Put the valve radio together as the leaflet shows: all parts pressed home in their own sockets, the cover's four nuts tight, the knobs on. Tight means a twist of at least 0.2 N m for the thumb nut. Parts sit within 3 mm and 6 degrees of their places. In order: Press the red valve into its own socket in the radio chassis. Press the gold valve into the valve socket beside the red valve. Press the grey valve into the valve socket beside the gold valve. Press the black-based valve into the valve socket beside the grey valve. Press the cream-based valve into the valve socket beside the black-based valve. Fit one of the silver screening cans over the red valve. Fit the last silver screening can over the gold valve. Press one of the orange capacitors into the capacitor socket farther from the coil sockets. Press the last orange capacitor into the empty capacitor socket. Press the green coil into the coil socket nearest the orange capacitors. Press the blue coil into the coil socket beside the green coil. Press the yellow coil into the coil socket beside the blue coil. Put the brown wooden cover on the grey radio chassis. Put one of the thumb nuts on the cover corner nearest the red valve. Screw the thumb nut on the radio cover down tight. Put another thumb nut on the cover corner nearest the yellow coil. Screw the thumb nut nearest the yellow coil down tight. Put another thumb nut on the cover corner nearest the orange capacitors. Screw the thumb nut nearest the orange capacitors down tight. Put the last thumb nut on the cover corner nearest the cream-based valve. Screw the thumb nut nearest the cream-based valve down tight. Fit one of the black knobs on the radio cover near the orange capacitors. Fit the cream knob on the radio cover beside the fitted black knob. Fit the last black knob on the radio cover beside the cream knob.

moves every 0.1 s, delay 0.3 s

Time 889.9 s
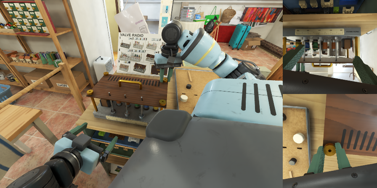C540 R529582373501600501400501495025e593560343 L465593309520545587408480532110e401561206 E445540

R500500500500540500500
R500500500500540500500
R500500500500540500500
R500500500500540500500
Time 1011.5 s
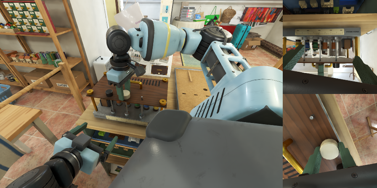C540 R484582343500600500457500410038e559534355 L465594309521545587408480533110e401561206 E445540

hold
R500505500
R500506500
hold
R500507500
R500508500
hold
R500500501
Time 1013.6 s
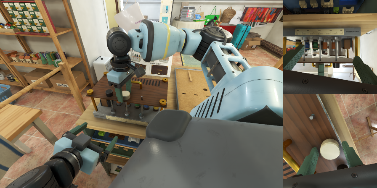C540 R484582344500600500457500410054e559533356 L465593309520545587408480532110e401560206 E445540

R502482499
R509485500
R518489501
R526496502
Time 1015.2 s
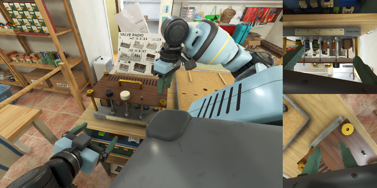C540 R527576347499600500431499427042e598550340 L465593309520545587408480532110e401560205 E445540

R545510509500514500500e530499461
R543512507500513499500
R539512506500511499500e520503466
R531514506501507500500e517495469
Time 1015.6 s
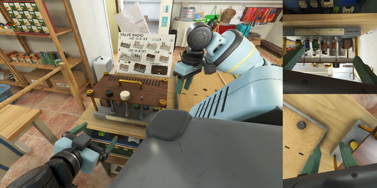C540 R547580351500600500417500444042e613557325 L465593309520545587408480532110e401560205 E445540

R525520504 Le500502500
R520522503e509503480
R515520503
R510519502
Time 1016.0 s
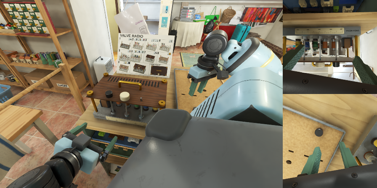C540 R567585352500600500409500459042e626556308 L469592308521545587408479533110e405558204 E445540

R507520501
R504518501
R502515501e500508496
R502511501
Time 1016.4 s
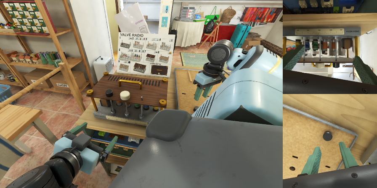C540 R570595355500600500409500458042e625558303 L465593309520545587408480532110e401561205 E445540

R502508501
R501505500
hold
hold
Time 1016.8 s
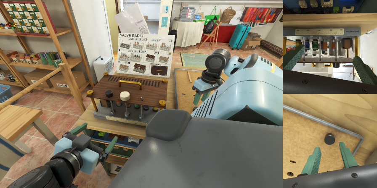C540 R571602355500600500409500458042e625561301 L464594309520545587408480532110e401561205 E445540

L500500500
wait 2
R499506499
R498513498
R499516499
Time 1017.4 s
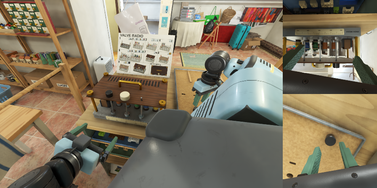C540 R572604355500600500409500458042e625562301 L464594309520545587408480532110e401561205 E445540

R500516500
R500517500
R500517500
R500514501
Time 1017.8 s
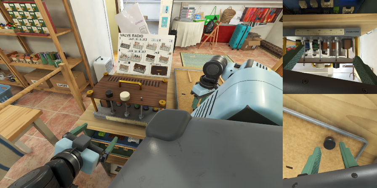C540 R571609355500600500409500458042e625562300 L464594309520545587408480532110e401561205 E445540

R500510500
R499505500
hold
R500500500
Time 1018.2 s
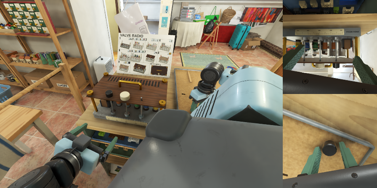C540 R571616355500600500409500458042e625563300 L464594309520545587408480532110e401561205 E445540

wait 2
R500500500500500500492
hold
R500500500500500500492
R500500500500500500492
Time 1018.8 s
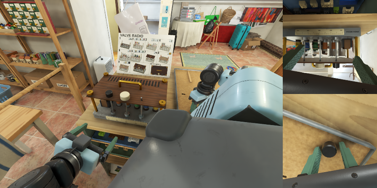C540 R571616355500600500409500458042e625564300 L464594309520545587408480532110e401561205 E445540

R500500500500500500492
hold
R500500500500500500492
hold
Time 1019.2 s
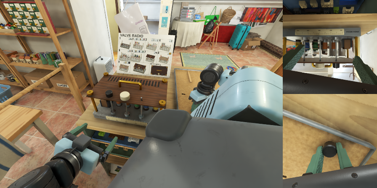C540 R571616355500600500409500458029e625564300 L464594309520545587408480532110e401561205 E445540

hold
R500494500
R500489499
R500485500
R499482501
R499478501
R500475501
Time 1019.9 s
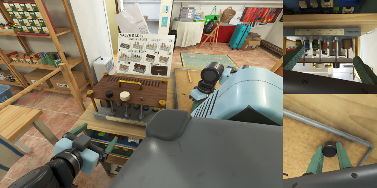C540 R571614355500600500409500458028e625564300 L464594309520545587408480532110e401561205 E445540

R500471501
R498468500
R493465498500498500500e497491512
R487465496499496500500
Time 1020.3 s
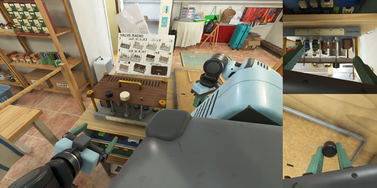C540 R571605355500600501409500458028e625562301 L464594309520545587408480532110e401561205 E445540

R475468494499493500500
R464474493500490500500
R457478493500487500500
R454482493500486500500
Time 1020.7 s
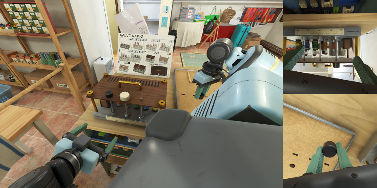C540 R572589353500600500410500456028e627558304 L469592308521545587408479533110e405559204 E445540

R452485492500486500500
R451487491500486500500
R452489490500486501500
R455491489500487501500
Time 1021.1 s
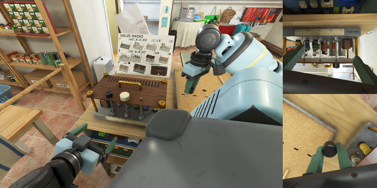C540 R555579350500600501419501441028e620553320 L469593308521545587408480533110e405560204 E445540

R458494490499488500500
R460497491500489500500
R463499492500493501500
R467499493500497501500
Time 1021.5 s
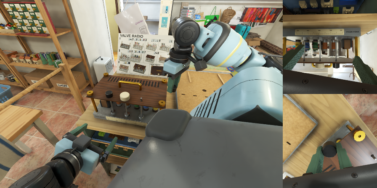C540 R535574345500600501433501426028e606547336 L469593308521545587408480533110e405560204 E445540

R471500493
R473501492
R476501494
R480501496
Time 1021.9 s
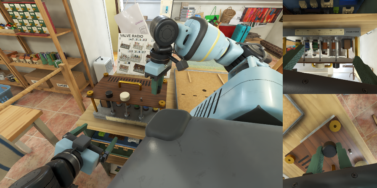C540 R519573342500600501441500419028e592541345 L469593308521545587408480533110e405560204 E445540

R484504497
R488506497500499500500
R492506499
R496505500
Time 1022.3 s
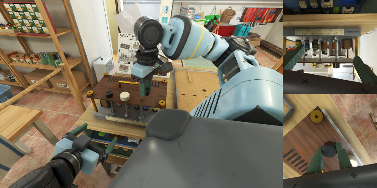C540 R509573339500600501441500419028e583538350 L469593308521545587408480533110e405560204 E445540

R498503500
hold
R500500500
hold
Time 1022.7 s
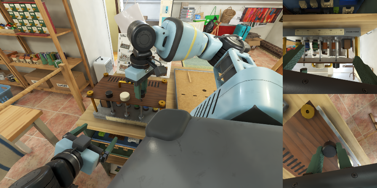C540 R505576339500600500442500419028e579537351 L469593308521545587408480533110e405560204 E445540

hold
R501501500
hold
R501502500
R501502500
R500503500
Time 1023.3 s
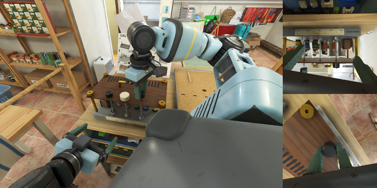C540 R505576339500600501442500419028e579537351 L469593308521545587408480533110e405560204 E445540

hold
R500502500
R500502500
hold
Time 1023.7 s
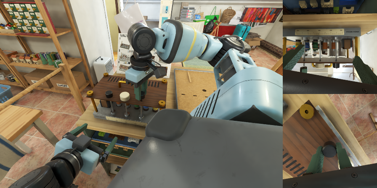C540 R505577339500600501442500419028e579537351 L469593308521545587408480533110e405560204 E445540

hold
R500500500
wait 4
R500501500
hold
hold
hold
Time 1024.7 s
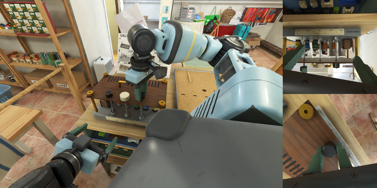C540 R505578339500600501442500419028e580538351 L469593308521545587408480533110e405560204 E445540

hold
R499501500
R499503500
R500504500
R500503500
R500503500
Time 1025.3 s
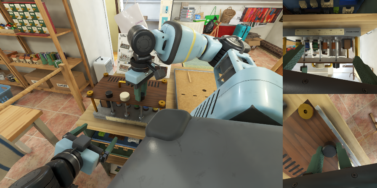C540 R505578339500600501442500419028e579538351 L469593308521545587408480533110e405560204 E445540

R500503500
R500503500
R500504499
R500504499
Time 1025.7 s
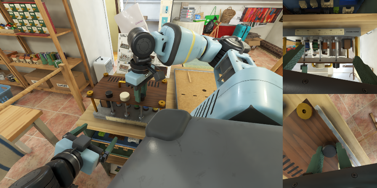C540 R505580339500600501442500419028e580538351 L469593308521545587408480533110e405560204 E445540

R500503500
R500503500
R500503500
R500503500
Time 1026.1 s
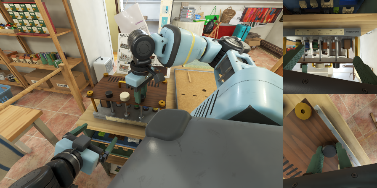C540 R505581338500600501442501419028e580538351 L469593308521545587408480533110e405560204 E445540

R500504500
hold
R500505500
R500506500
hold
R501507500
R501507500499500499500
R500500501500500500500
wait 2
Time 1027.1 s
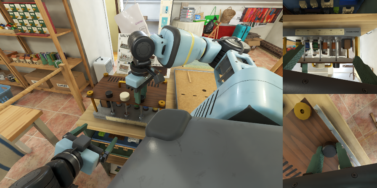C540 R505582339500600501442501419028e580539351 L469593308521545587408480533110e405560205 E445540

hold
hold
R500501500500500500516
hold
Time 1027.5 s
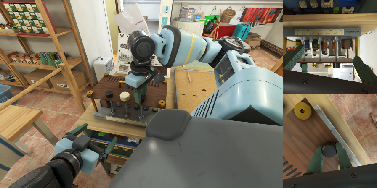C540 R505582339500600501442500418028e580538351 L469593308521545587408480533110e405560204 E445540

hold
hold
hold
hold
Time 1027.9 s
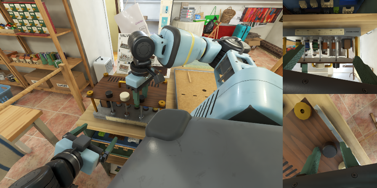C540 R505582339500600501442501418044e580538351 L469593308521545587408480533110e405559204 E445540

R500494501
R501488501
R500483501
R501481500
R505482501
R511485502
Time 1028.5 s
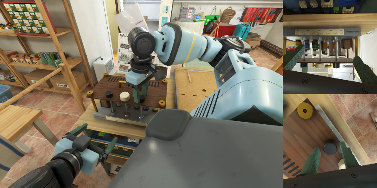C540 R505579339500600501442500419044e580538351 L469593308521545587408480533110e405559204 E445540

R521492503
R529499504
R535503506500503500500
R537503506500506500540
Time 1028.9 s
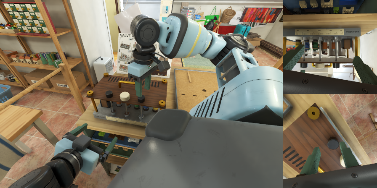C540 R508572340500600501442500419044e581536350 L469593308521545587408480533110e405560204 E445540

R539503506500509500540
R540503507500511500540
R544505508500513499540e535518472
R547507509500514499528
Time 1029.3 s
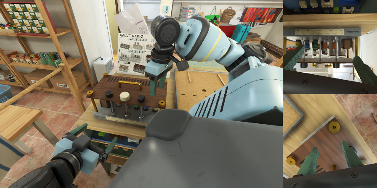C540 R523573342499600501437500422060e594542344 L469593308521545587408480533110e405560204 E445540

R548507509500514500500e535515464
R548507507499514500500e533509462
R545505505500514499500e530502462
R541505505500513499500
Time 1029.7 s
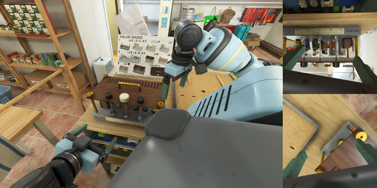C540 R536576347499600501424500435110e603551335 L463594309520545587407480532110e401559205 E445540

R537505505500512499500e519503468
R535506505500510500500 Le500501500
R532505504500509500500e513500473
R529504504500509499500e513490474 Le498505501
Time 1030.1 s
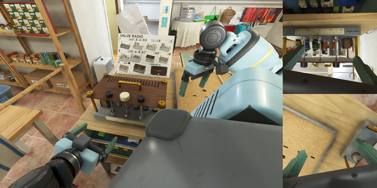C540 R561578348500600500412500452110e622554316 L469593308521545587408480533110e405559204 E445540

R526501505501507500500
R524504504500504500500
R521501504
R518503504
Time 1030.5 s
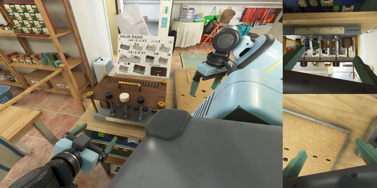C540 R574581350500600500406500465110e628554304 L468594308521545587408480533110e405560204 E445540

R515502503
R512502502
R507501501
hold
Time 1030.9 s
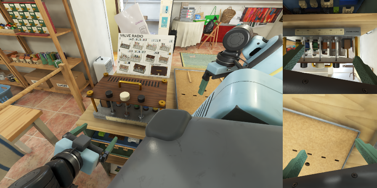C540 R579582353500600500406500466110e626556300 L464595309520545587408480532110e401562205 E445540

hold
hold
hold
hold
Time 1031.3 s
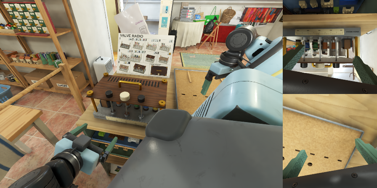C540 R581583354500600500406500466110e626557298 L464595309520545587408480532110e401562205 E445540

hold
hold
hold
hold
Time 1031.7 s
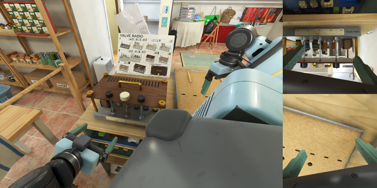C540 R581583354500600500406500466110e626556298 L464595309520545587408480532110e401562205 E445540

hold
hold
hold
hold
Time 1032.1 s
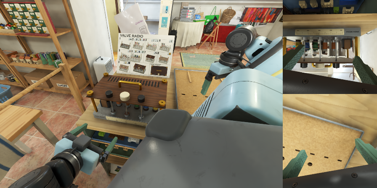C540 R581583354500600500406500466110e626556298 L464595309520545587408480532110e401562205 E445540

done
